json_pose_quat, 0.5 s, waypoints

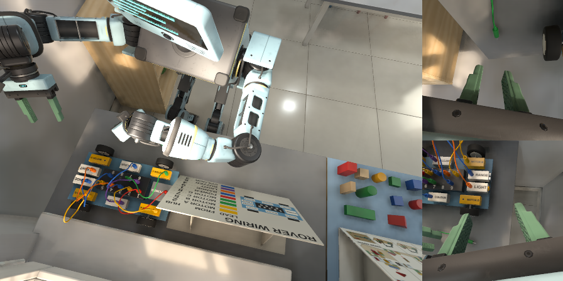R 570 -288 970, 47 22 -85, 42 -91 0, 65. L 469 -135 854, -19 -66 -72, 93 -36 8, 30. Base. Camera 713 252 1565, -38 -9 -92, -34 94 5
{"right": {"position": [0.570, -0.288, 0.970], "rotation": [0.059, -0.940, -0.206, -0.264], "gripper": 0.065}, "left": {"position": [0.469, -0.135, 0.854], "rotation": [0.241, 0.775, 0.511, -0.284], "gripper": 0.030}, "base": [0.000, 0.000, 0.000]}

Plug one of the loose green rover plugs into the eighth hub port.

{"right": {"position": [0.570, -0.287, 0.970]}, "left": {"position": [0.461, -0.174, 0.801], "rotation": [0.261, 0.715, 0.551, -0.342]}}
